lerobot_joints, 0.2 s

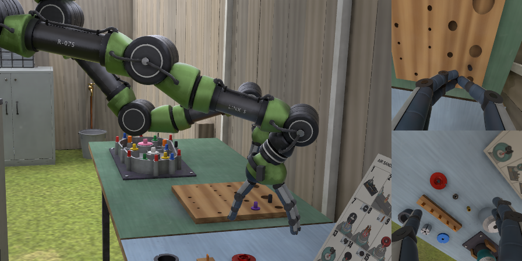R joints 3 73 3 11 -114 18, 708 -237 133, 0 -1 -100, 94 -34 0, 126, tips 0 -75 146, 12 74 147, -12 74 147. L joints -3 35 75 -15 -78 -155, 711 210 119, -8 -2 -100, 92 39 -8, 0, tips 0 9 145, 12 -6 146, -12 -9 147. Torso joints 655. Base. Camera 668 -1392 567, -10 97 -20, 99 11 3
{"right_j1.pos": 3.2, "right_j2.pos": 72.7, "right_j3.pos": 2.8, "right_j4.pos": 11.3, "right_j5.pos": -113.8, "right_j6.pos": 17.7, "right_grip.pos": 100, "right_thumb_x.pos": 0.0, "right_thumb_y.pos": -74.9, "right_thumb_z.pos": 145.6, "right_index_x.pos": 11.5, "right_index_y.pos": 73.6, "right_index_z.pos": 146.7, "right_middle_x.pos": -11.5, "right_middle_y.pos": 73.6, "right_middle_z.pos": 146.7, "left_j1.pos": -3.2, "left_j2.pos": 34.8, "left_j3.pos": 74.9, "left_j4.pos": -15.4, "left_j5.pos": -77.5, "left_j6.pos": -155.0, "left_grip.pos": 0, "left_thumb_x.pos": 0.0, "left_thumb_y.pos": 9.4, "left_thumb_z.pos": 144.8, "left_index_x.pos": 11.5, "left_index_y.pos": -5.7, "left_index_z.pos": 146.4, "left_middle_x.pos": -11.5, "left_middle_y.pos": -9.0, "left_middle_z.pos": 146.7, "t1.pos": 655.0, "forward.pos": 0.0, "left.pos": 0.0, "turn_left.pos": 0.0}

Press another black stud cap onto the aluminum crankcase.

{"right_j1.pos": 3.2, "right_j2.pos": 72.8, "right_j3.pos": 2.7, "right_j4.pos": 11.3, "right_j5.pos": -113.7, "right_j6.pos": 17.7, "right_grip.pos": 100, "right_thumb_x.pos": 0.0, "right_thumb_y.pos": -74.8, "right_thumb_z.pos": 145.6, "right_index_x.pos": 11.5, "right_index_y.pos": 73.6, "right_index_z.pos": 146.8, "right_middle_x.pos": -11.5, "right_middle_y.pos": 73.6, "right_middle_z.pos": 146.8, "left_j1.pos": -0.1, "left_j2.pos": 28.8, "left_j3.pos": 87.6, "left_j4.pos": -17.5, "left_j5.pos": -85.2, "left_j6.pos": -153.0, "left_grip.pos": 0, "left_thumb_x.pos": 0.0, "left_thumb_y.pos": 6.2, "left_thumb_z.pos": 143.6, "left_index_x.pos": 11.5, "left_index_y.pos": -5.7, "left_index_z.pos": 146.5, "left_middle_x.pos": -11.5, "left_middle_y.pos": -4.2, "left_middle_z.pos": 145.0, "t1.pos": 654.9, "forward.pos": 0.0, "left.pos": 0.0, "turn_left.pos": 0.0}
